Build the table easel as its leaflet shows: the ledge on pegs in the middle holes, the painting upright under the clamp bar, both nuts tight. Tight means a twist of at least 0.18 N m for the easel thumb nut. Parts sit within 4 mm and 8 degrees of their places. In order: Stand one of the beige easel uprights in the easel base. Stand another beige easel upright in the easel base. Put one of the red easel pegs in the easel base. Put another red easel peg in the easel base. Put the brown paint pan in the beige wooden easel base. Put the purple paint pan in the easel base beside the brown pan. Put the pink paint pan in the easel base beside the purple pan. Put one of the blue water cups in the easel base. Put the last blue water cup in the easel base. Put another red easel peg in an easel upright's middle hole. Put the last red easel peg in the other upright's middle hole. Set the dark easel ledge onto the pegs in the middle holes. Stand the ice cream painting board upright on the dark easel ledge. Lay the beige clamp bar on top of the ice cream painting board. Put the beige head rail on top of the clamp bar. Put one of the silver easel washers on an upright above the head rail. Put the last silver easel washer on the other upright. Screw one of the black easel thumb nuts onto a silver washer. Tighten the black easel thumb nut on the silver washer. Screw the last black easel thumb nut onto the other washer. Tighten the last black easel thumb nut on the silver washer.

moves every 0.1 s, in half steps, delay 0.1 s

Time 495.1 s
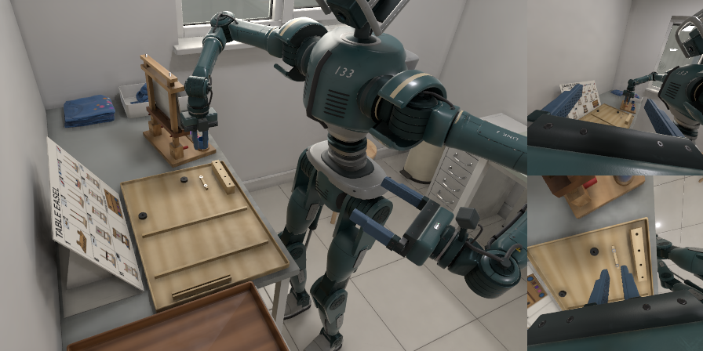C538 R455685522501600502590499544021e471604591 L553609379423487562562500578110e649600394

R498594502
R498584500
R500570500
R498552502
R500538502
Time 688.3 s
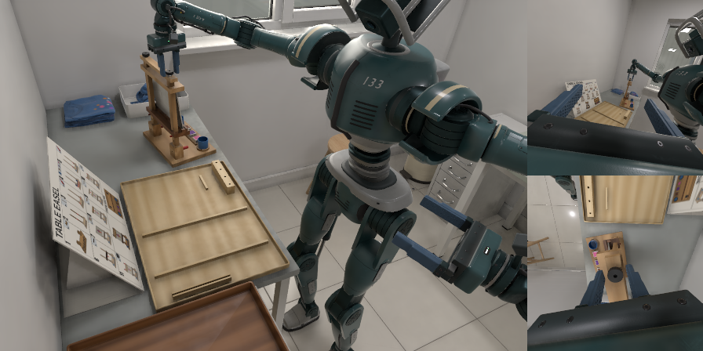C538 R430632554501600500428500431038e491606584 L567609367423487562562500578110e664601382

R500500500500436500500
R500500500500436500500
R500500500500438500500
R500500500500438500500
R500500500500436500500
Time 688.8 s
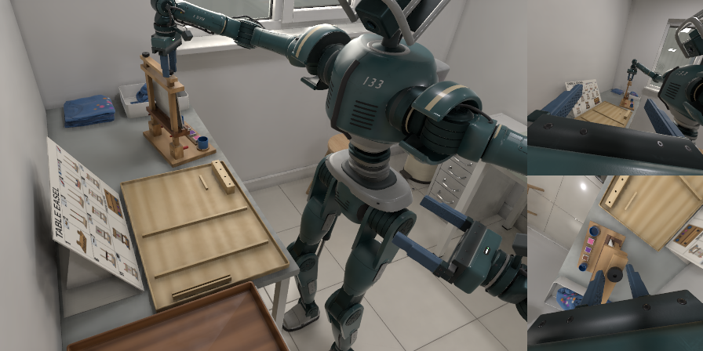C538 R429632554501600500483500401038e491606584 L567609367423487562562500578110e664601382

R500500500500436500500
R500500500500436500500
R500500500500436500500
R500500500500436500500
R498500500500436500500
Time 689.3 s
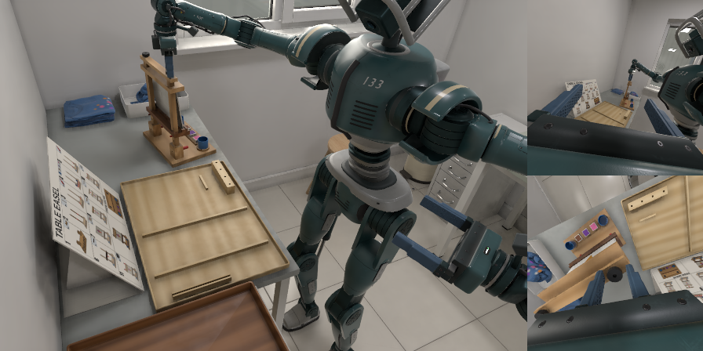C538 R428632554501600501541500409038e491606585 L567609367423487562562500578110e664601382

R498500500500436500500
R500500498500436500500
R500500498500436500500
R500500500500438500500
R500500500500452500500
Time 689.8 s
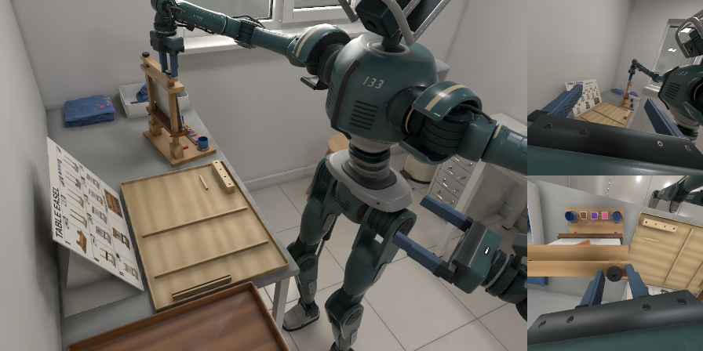C538 R428632554500600501584500446038e491606584 L567609367423487562562500578110e664601382

R500500500500476500500
hold
hold
R500500502500500500500
hold
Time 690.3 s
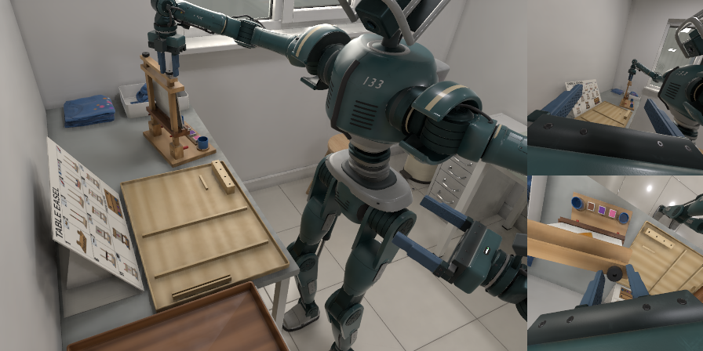C538 R428632554500600501592500461038e491606585 L567609367423487562562500578110e664601382

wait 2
R500500500500500500496
hold
R500500500500500500496
R500500500500500500496
hold
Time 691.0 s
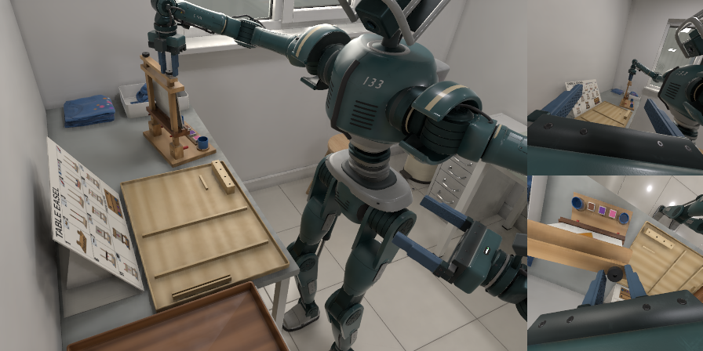C538 R428632554500600501592500461030e491605585 L567609367423487562562500578110e664601382

R500500500500500500496
hold
R500500500500500500496
hold
R500500500500500500496
hold
R500500500500500500496
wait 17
R500500500500518500500
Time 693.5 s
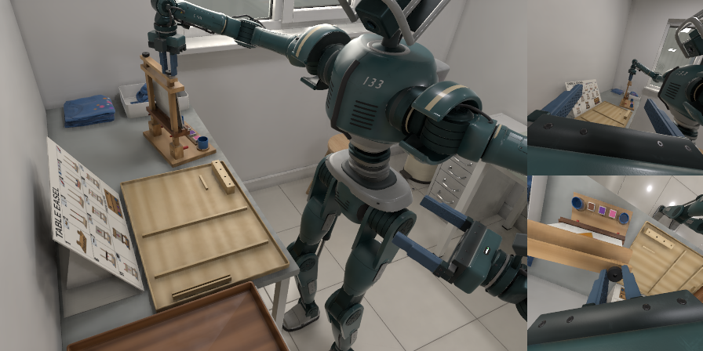C538 R428632554500600501592500461024e491605585 L567609367423487562562500578110e664601382

R500500500500550500500
R500500500500574500500
R500500500500580500500
R500500500500582500500
R500500500500582500500
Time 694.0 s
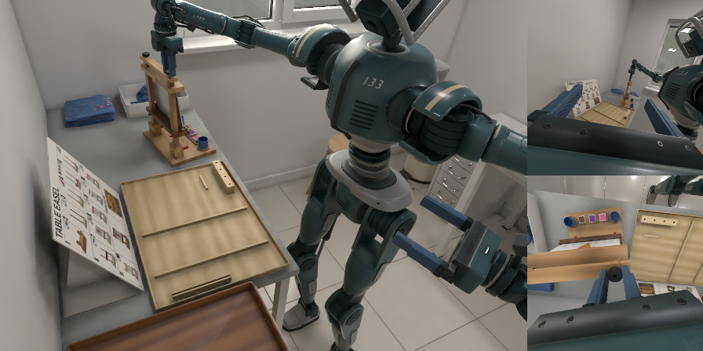C538 R428632554501600501566500424024e491606584 L567609367423487562562500578110e664601382

R500500500500582500500
R500500500500582500500
R500500500500582502500
R500500500500582502500
R502500500500582500500
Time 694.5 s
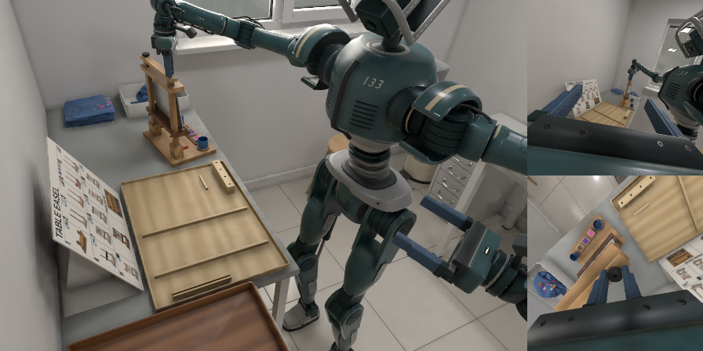C538 R429632555500600500490500401024e491606584 L567609367423487562562500578110e664601382

R500500500500584500500
R500500500500584500500
R500500500500582500500
R500500500500582500500
R500500500500582500500
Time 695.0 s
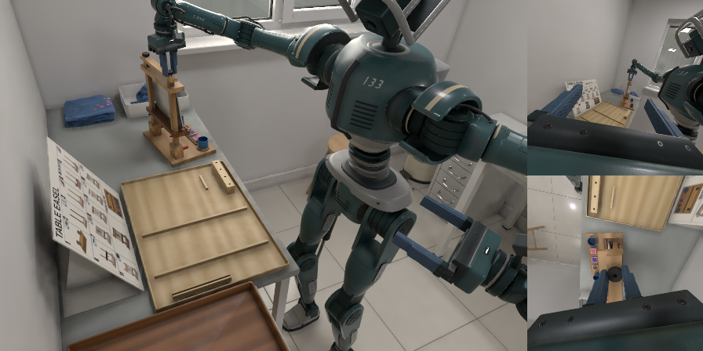C538 R430632554500600499430500429024e491607584 L567609367423487562562500578110e664601382

R500500500500582500500
R500500500500582500500
R500500500500582500500
R500500500500582500500
R500500500500582500500
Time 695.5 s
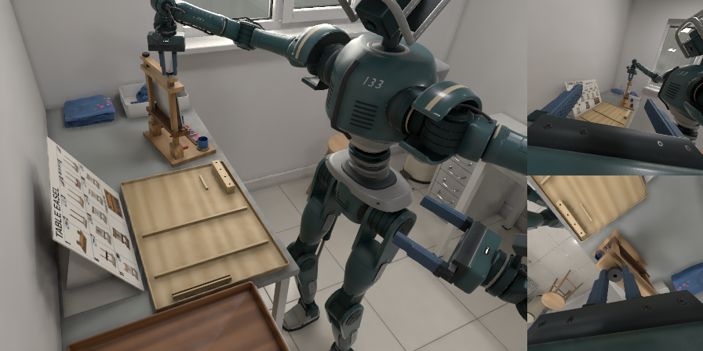C538 R430632553500600499400500496024e491607584 L567609367423487562562500578110e664601382

R500500500500564500500
R500500500500534500500
hold
hold
R500500500500500500515
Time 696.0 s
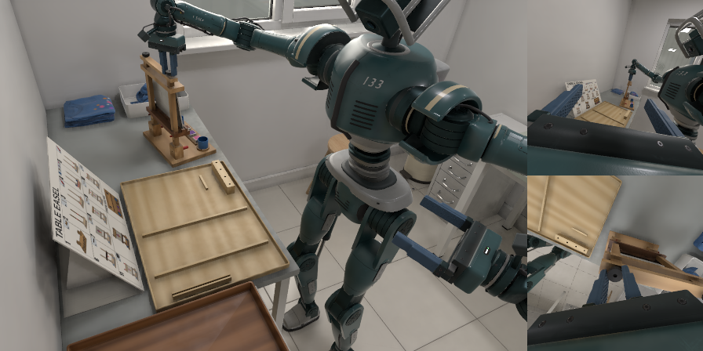C538 R430632553500600499408500540024e490607584 L567609367423487562562500578110e664601382

R500500500500500500514
hold
hold
hold
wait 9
R500500500500486500500
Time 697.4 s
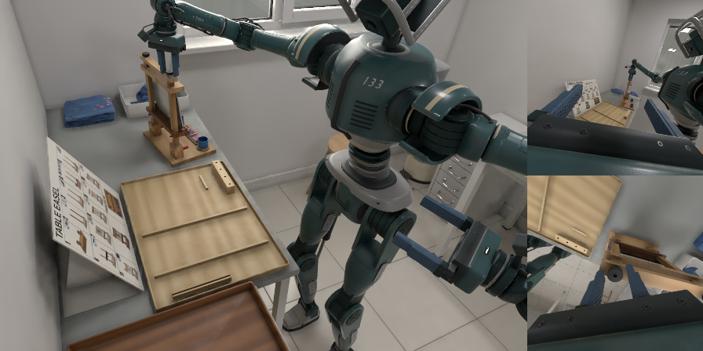C538 R430632553500600499408500540038e490607584 L567609367423487562562500578110e664601382

R500500500500462500500
R500500500500444500500
R500500500500436500500
R500500500500436500500
R500500500500436500500
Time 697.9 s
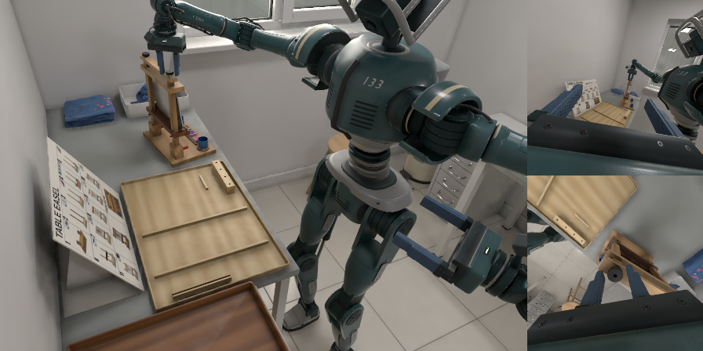C538 R430632553500600499400500499038e490607584 L567609367423487562562500578110e664601382

R500500500500436500500
R500500500500436500500
R500500500500436500500
R500500500500436500500
R500500500500436500500
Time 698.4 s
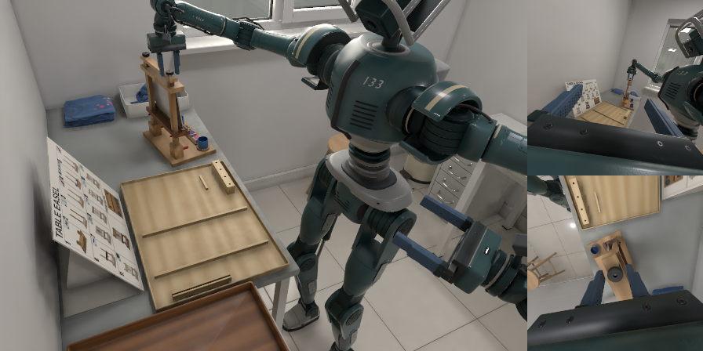C538 R430632554501600500417500444038e491607584 L567609367423487562562500578110e664601382

R500500500500436500500
R500500500500436500500
R500500500500438500500
R500500500500438500500
R500500500500436500500
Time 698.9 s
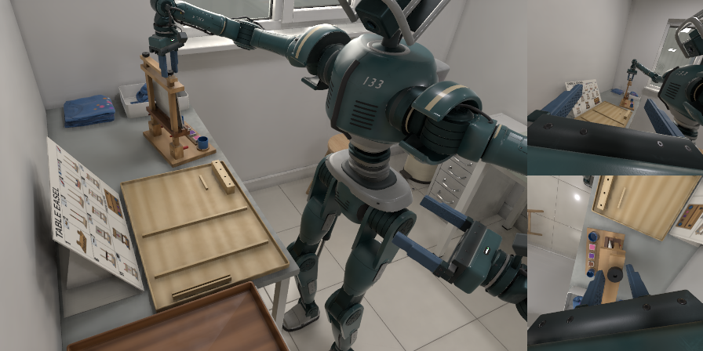C538 R429632554501600500461500408038e491607584 L567609367423487562562500578110e664601382

R500500500500436500500
R498500502500436500500
R500500502500436500500
R500500500500436500500
R500500500500436500500
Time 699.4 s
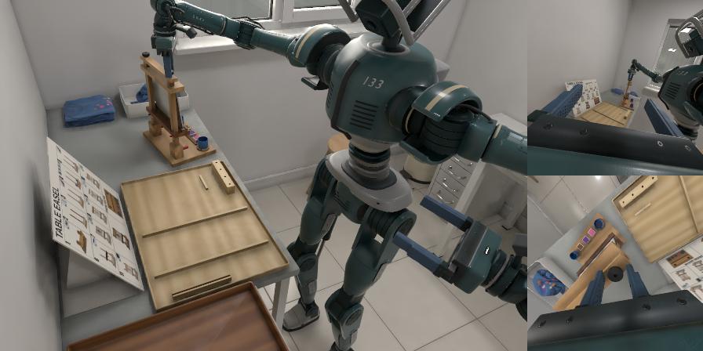C538 R429632555501600501518500402038e491606584 L567609367423487562562500578110e664601382

R500500500500436500500
R500500500500436500500
R500498500500438500500
R500498500500438500500
R502500500500436500500
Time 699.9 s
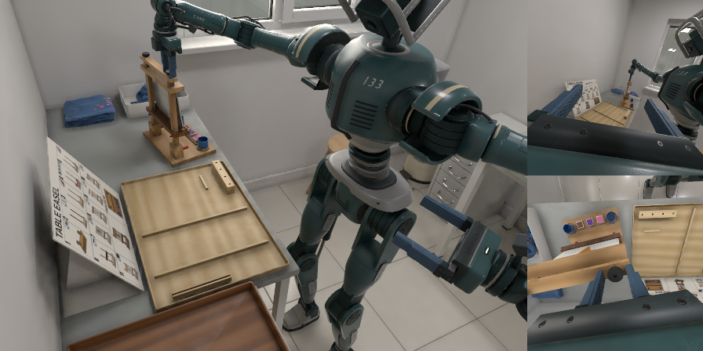C538 R428632554500600501565500424038e491606584 L567609367423487562562500578110e664601382

R500500500500436500500
R500500500500450500500
R500500498498476500500
hold
R500500500500500500500
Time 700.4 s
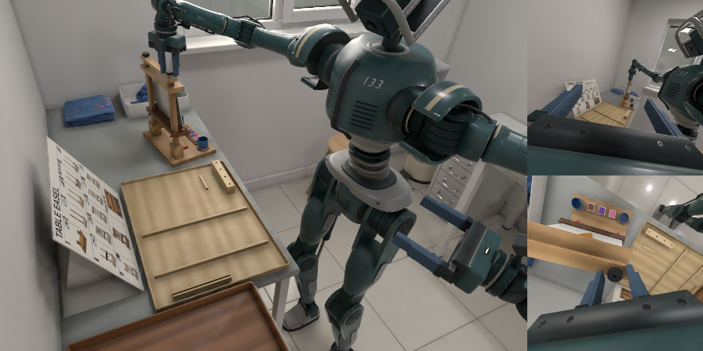C538 R428632554500600501592500460038e491606585 L567609367423487562562500578110e664601382

hold
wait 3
R500500500500500500496
hold
R500500500500500500496
hold
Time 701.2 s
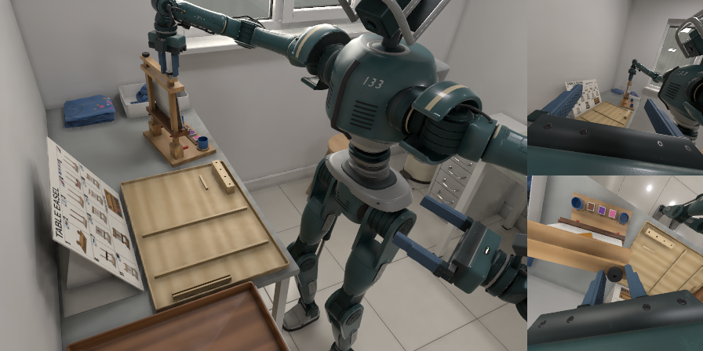C538 R428632554500600501592500460031e491606585 L567609367423487562562500578110e664601382

R500500500500500500496
hold
R500500500500500500496
hold
R500500500500500500496
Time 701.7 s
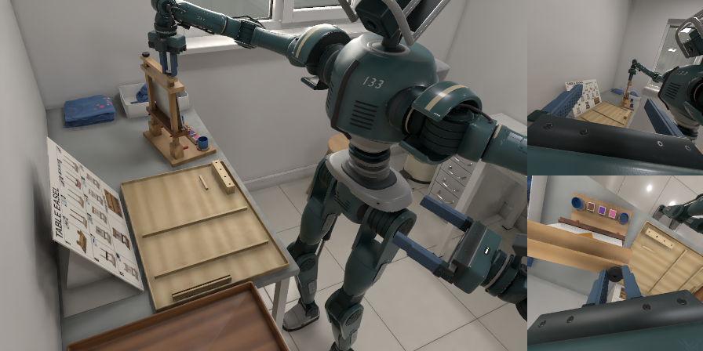C538 R428632554500600501592500460024e491606585 L567609367423487562562500578110e664601382

hold
hold
hold
hold
hold
R500500500500500500506
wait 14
R500500500500518500500
R500500500500550500500
R500500500500574500500
R500500500500580500500
R500500500500582500500
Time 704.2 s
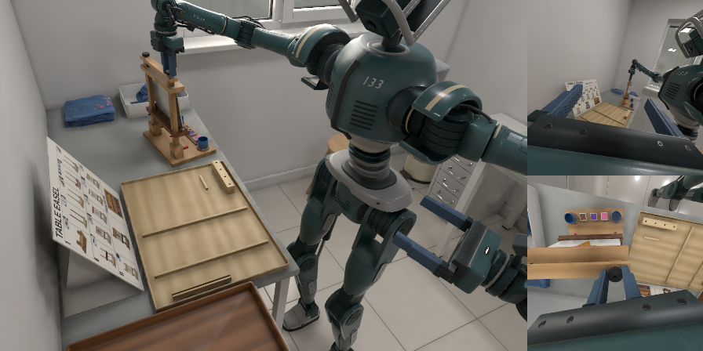C538 R428632554501600501565500424024e491606584 L567609367423487562562500578110e664601382

R500500500500582500500
R500500500500582500500
R500500500500582500500
R500500500500582500500
R500500500500582500500
